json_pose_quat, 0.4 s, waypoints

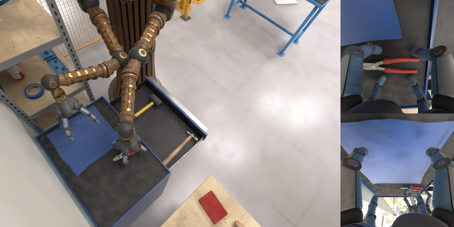R 823 -187 1061, 31 30 -91, -5 95 30, 195, tips 0 -110 179, 110 0 179, 0 109 179, -109 0 179. L 932 106 978, 1 0 -100, -99 14 -1, 110, tips 0 64 179, 69 1 179, 0 -66 179, -66 0 178. Camera 1326 240 2147, -49 7 -87, -3 99 10
{"right": {"position": [0.823, -0.187, 1.061], "rotation": [0.156, 0.001, 0.976, 0.152], "gripper": 0.195, "thumb": [0.000, -0.110, 0.179], "index": [0.110, 0.000, 0.179], "middle": [0.000, 0.109, 0.179], "ring": [-0.109, 0.000, 0.179]}, "left": {"position": [0.932, 0.106, 0.978], "rotation": [0.002, -0.655, 0.756, -0.003], "gripper": 0.110, "thumb": [0.000, 0.064, 0.179], "index": [0.069, 0.001, 0.179], "middle": [0.000, -0.066, 0.179], "ring": [-0.066, 0.000, 0.178]}}

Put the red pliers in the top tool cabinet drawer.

{"right": {"position": [0.824, -0.187, 1.060], "index": [0.109, 0.000, 0.179]}, "left": {"position": [0.931, 0.107, 0.973], "rotation": [0.000, -0.656, 0.755, -0.001], "gripper": 0.086, "thumb": [0.000, 0.056, 0.179], "index": [0.063, 0.000, 0.179], "middle": [0.000, -0.059, 0.179], "ring": [-0.060, 0.000, 0.178]}}
